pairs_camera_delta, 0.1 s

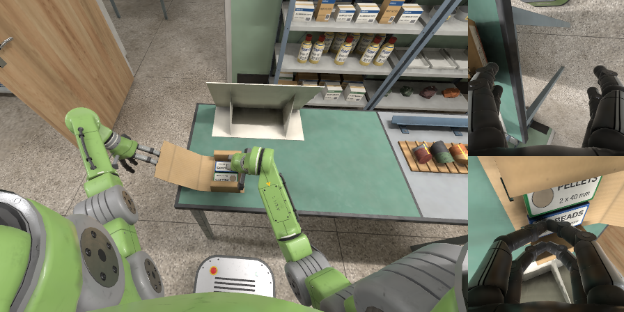R 5 35 802, -29 7 95, -94 -23 -26, 0, tips 18 -4 145, 18 6 147, -18 5 147, -18 -5 147. L -335 31 778, 40 50 77, -91 17 37, 126, tips 18 74 146, 18 -74 147, -18 -75 146, -18 74 147. Base. Head 4 58. Camera 1598, 0 -53 -85

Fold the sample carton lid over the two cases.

R: position x=-1 y=+4 z=+4 rotation rx=-0.2 ry=-0.1 rz=-0.1 thumb thumb_x=+1 thumb_y=+8 thumb_z=-3 index index_x=+0 index_y=-19 index_z=-10 middle middle_x=+0 middle_y=-18 middle_z=-9 ring ring_x=+0 ring_y=+18 ring_z=-9 | L: position x=+11 y=-6 z=-10 rotation rx=-0.2 ry=+0.2 rz=+0.0 index index_x=+0 index_y=+1 index_z=+0 middle middle_x=+0 middle_y=-1 middle_z=-1 ring ring_x=+0 ring_y=+0 ring_z=+0 | base forward=+0 left=+0 turn_left=+0.0
